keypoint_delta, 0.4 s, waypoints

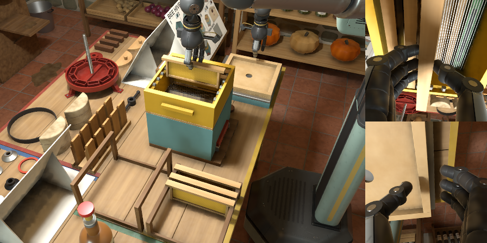R 359 969 1515, 3 100 5, 37 -6 93, 41, tips 0 -30 145, 23 29 146, 0 29 147, -23 29 147. L 31 741 1082, 2 100 6, -36 6 -93, 16, tips 0 17 144, 23 -16 146, 0 -17 146, -23 -17 146. Base. Camera 1084, 0 69 72, 100 1 0

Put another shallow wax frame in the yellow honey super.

R500500500498500496502500504t500500500i500500500m500500500r500500500 L500545499505498513495500488t500498499i500501500m500501500r500501500 B500500500
